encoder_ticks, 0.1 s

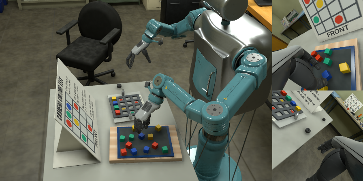R joints -3 52 11 144 44 -93 35, 353 -323 78, -11 0 -99, 99 0 -11, 96, tips 15 -12 123, 21 106 124, 4 106 125. L joints 82 38 -87 115 41 -99 105, 501 178 76, 0 0 -100, -86 -51 0, 15, tips 15 -25 124, 15 -68 125, 7 -43 74. Torso joints 301. Base. Camera 837 1112 1024, -25 -76 -60, -95 30 2
2011,2634,2168,3686,2553,988,2441,96,15,-12,123,21,106,124,4,106,125,2984,2479,1054,3355,2513,916,3239,15,15,-25,124,15,-68,125,7,-43,74,301,0,0,2048

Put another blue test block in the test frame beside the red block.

2011,2634,2168,3686,2553,988,2441,96,15,-12,123,21,106,124,4,106,125,2964,2482,1044,3337,2487,944,3234,17,15,-24,124,15,-69,125,6,-43,73,301,0,0,2048
